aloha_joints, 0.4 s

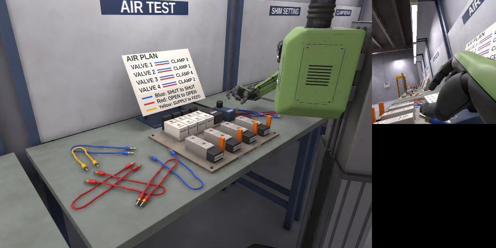R joints -29 67 53 105 98, 260 -453 970, 8 94 -32, 73 16 66, 10, tips 21 26 125, 21 68 126, 6 33 91, -13 86 121. Torso joints 711. Base. Camera 217 802 1361, 22 -89 -39, -97 -25 0
[-0.502, 1.161, 0.932, 1.826, 1.703, 0.10, 0.021, 0.026, 0.125, 0.021, 0.068, 0.126, 0.006, 0.033, 0.091, -0.013, 0.086, 0.121, 0.711, 0.000, 0.000, 0.000]

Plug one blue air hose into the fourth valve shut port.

[-0.500, 1.164, 0.933, 1.831, 1.707, 0.11, 0.021, 0.025, 0.125, 0.021, 0.068, 0.126, 0.006, 0.033, 0.091, -0.013, 0.086, 0.121, 0.698, 0.000, 0.000, 0.000]
